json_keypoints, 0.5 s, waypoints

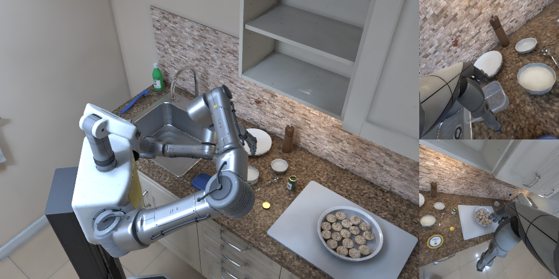R 483 69 537, 0 0 -100, 100 0 0, 104, tips 9 -10 133, 25 112 135, 7 113 135, -11 113 131. L 511 447 103, 0 0 -100, -70 -71 0, 104, tips 9 10 133, 25 -112 135, 6 -113 135, -11 -113 131. Camera 335 -896 1527, 5 72 -70, 99 -10 -3
{"right": {"points": [483.4, 69.1, 657.0, 421.3, 68.9, 537.1, 545.0, 68.9, 536.8], "thumb": [8.8, -9.9, 133.1], "index": [24.9, 112.2, 134.9], "middle": [6.5, 112.7, 135.4], "ring": [-11.4, 113.1, 131.4]}, "left": {"points": [510.9, 447.2, 223.1, 467.4, 402.9, 103.3, 554.0, 491.3, 103.0], "thumb": [8.8, 9.9, 133.1], "index": [24.9, -112.5, 134.8], "middle": [6.5, -112.6, 135.3], "ring": [-11.3, -113.1, 131.3]}}

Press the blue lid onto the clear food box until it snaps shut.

{"right": {"points": [483.3, 69.3, 657.0, 421.4, 69.3, 537.0, 545.1, 69.2, 537.0]}, "left": {"points": [490.3, 426.0, 221.6, 446.8, 381.7, 101.7, 533.3, 470.1, 101.4]}}
